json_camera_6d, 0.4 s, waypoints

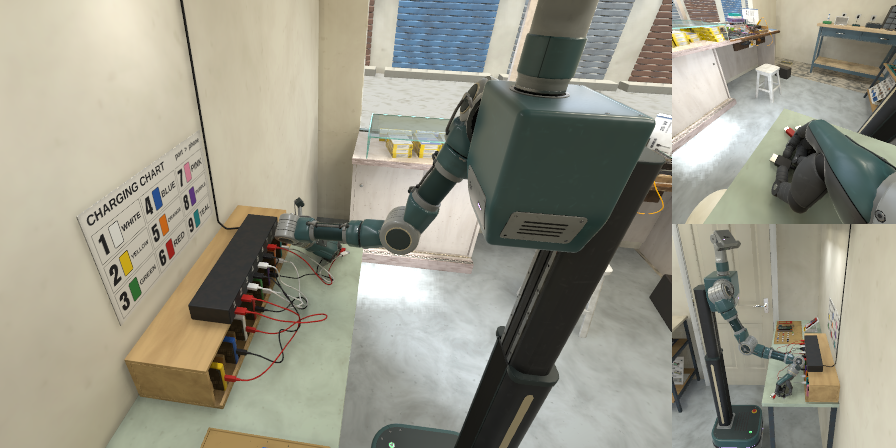R -35 91 1222, -4 44 90, 100 6 1, 5, tips 18 32 106, 18 59 108, 7 43 73, -10 40 65, -21 39 58. Base. Camera 731, 3 -84 -54
{"arm": {"position": [-0.035, 0.091, 1.222], "rotation": [0.044, -0.898, 0.438, 0.998, 0.056, 0.014], "gripper": 0.005, "thumb": [0.018, 0.032, 0.106], "index": [0.018, 0.059, 0.108], "middle": [0.007, 0.043, 0.073], "ring": [-0.010, 0.040, 0.065], "little": [-0.021, 0.039, 0.058]}, "base": [0.000, 0.000, 0.000]}

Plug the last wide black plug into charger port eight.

{"arm": {"position": [-0.035, 0.092, 1.223], "rotation": [0.042, -0.902, 0.430, 0.998, 0.056, 0.019], "gripper": 0.000, "thumb": [0.019, 0.040, 0.103], "index": [0.020, 0.052, 0.104], "middle": [0.007, 0.043, 0.069], "ring": [-0.010, 0.040, 0.061], "little": [-0.020, 0.040, 0.054]}, "base": [0.000, 0.000, 0.000]}
